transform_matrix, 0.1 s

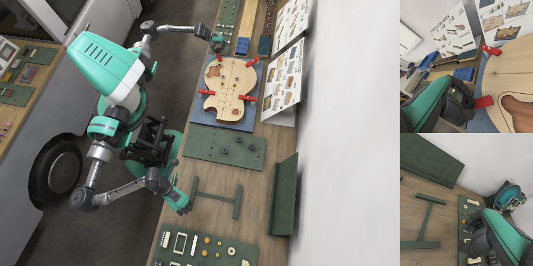R 453 -416 207, 0 0 -100, 91 -42 -1, 28, tips 15 25 124, 21 68 125, 4 69 125, -12 69 122, -27 71 109. L 409 536 108, 0 0 -100, -76 -65 0, 30, tips 15 -23 124, 24 -68 125, 7 -69 125, -10 -43 55, -22 -42 50. Base. Camera 649 -575 1303, -17 40 -90, 97 23 -8
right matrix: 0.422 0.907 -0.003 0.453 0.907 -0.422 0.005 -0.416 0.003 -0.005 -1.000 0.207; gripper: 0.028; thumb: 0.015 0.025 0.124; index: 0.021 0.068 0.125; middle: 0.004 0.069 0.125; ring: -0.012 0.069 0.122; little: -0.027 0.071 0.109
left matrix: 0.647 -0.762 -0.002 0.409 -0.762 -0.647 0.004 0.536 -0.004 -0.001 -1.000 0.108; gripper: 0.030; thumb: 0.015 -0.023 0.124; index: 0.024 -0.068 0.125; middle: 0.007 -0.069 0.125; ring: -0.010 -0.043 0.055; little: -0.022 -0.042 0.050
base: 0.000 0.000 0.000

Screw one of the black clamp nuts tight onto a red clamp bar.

right thumb: 0.015 0.025 0.125; ring: -0.012 0.070 0.122; little: -0.028 0.072 0.109
left matrix: 0.647 -0.762 -0.001 0.409 -0.762 -0.647 0.004 0.536 -0.004 -0.002 -1.000 0.105; gripper: 0.016; thumb: 0.017 -0.041 0.120; index: 0.022 -0.058 0.123; middle: 0.007 -0.062 0.123; ring: -0.011 -0.042 0.056
